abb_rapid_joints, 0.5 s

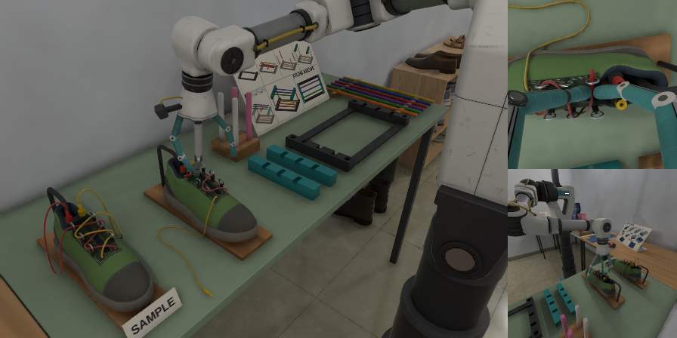R joints 71 30 -92 107 64 -83 121, 551 -40 926, 11 1 -99, 74 -67 8, 69, tips 0 -8 199, 7 4 199, -92 53 195. Torso joints 482. Camera -10 487 1419, 51 -67 -54, -80 -61 1
MoveAbsJ [70.9,29.9,-91.7,107.1,64.3,-82.8,121.1], vmax, fine, tool0;
g_MoveTo 69.3;
Set_thumb [0.0,-8.3,198.9];
Set_index [7.3,4.0,199.0];
Set_middle [-92.3,53.3,195.3];
Set_torso [482.2];

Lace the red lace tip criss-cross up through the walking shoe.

MoveAbsJ [69.9,31.1,-90.7,107.9,64.0,-80.3,120.6], vmax, fine, tool0;
g_MoveTo 69.1;
Set_thumb [0.0,-7.7,198.5];
Set_index [7.1,3.8,198.9];
Set_middle [-92.8,53.4,195.1];
